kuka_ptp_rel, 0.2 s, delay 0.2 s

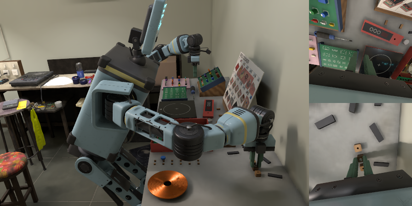R joints 111 41 -81 78 83 -92 -55, 603 -295 29, -1 0 -100, 100 1 -1, 16. L joints 127 75 -74 117 103 -110 44, 409 383 196, 0 0 -100, -1 -100 0, 21. Torso joints 361. Base. Camera 323 -1150 673, -11 91 -39, 99 9 -7

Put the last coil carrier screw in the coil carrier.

R: PTP_REL {A1 0.03, A2 -0.05, A3 -0.20, A4 0.23, A5 -0.40, A6 -0.03, A7 0.29}
R: GRIP(0.0)
